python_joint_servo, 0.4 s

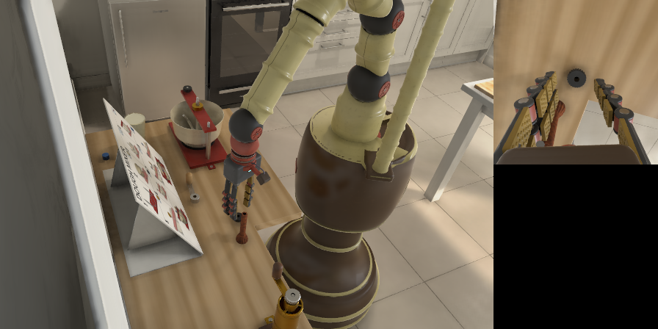R joints -46 10 34 99 0 36 87, 381 368 62, 0 0 -100, -66 -75 0, 50. Torso joints 148. Base. Camera 344 1164 912, 3 -75 -66, -99 -10 7
arm.servo_j([-0.807, 0.174, 0.601, 1.730, 0.004, 0.631, 1.520])
arm.gripper.move(0.050)
torso.move(0.148)
base.move(0.000, 0.000, 0.000)

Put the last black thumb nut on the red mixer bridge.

arm.servo_j([-0.808, 0.215, 0.634, 1.723, 0.000, 0.563, 1.525])
arm.gripper.move(0.010)
